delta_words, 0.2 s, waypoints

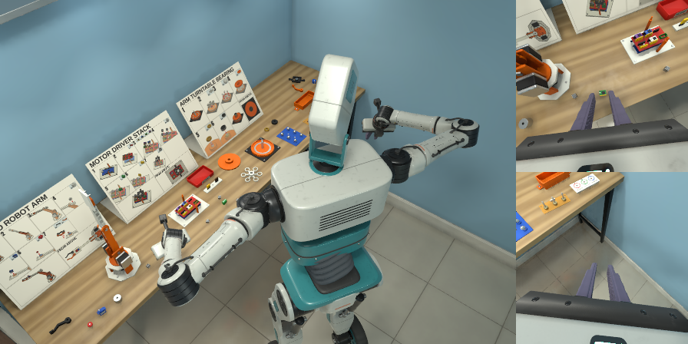R 455 1285 1422, 2 87 50, 100 0 -4, 25. L -394 1336 880, -29 87 40, 81 0 58, 32. Base. Camera 1403, -3 72 69, 100 4 0

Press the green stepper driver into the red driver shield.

R right 0 L left 7 down 18 away 9 tipaway 0 B500500500
